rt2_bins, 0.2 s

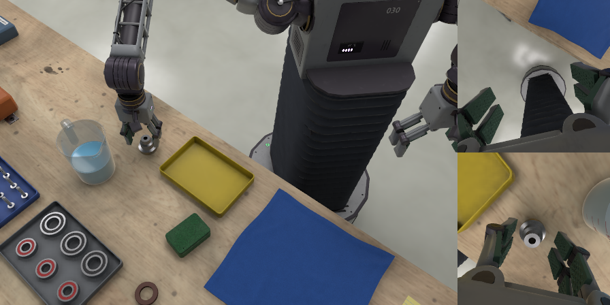R 265 -646 59, 0 0 -100, -21 -98 0, 64. L 507 -26 256, 0 0 -100, 0 -100 0, 112. Camera 931 -480 879, -58 6 -81, 10 99 0

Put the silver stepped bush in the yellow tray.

0 128 128 116 128 129 128 106 128 128 128 128 128 128 0
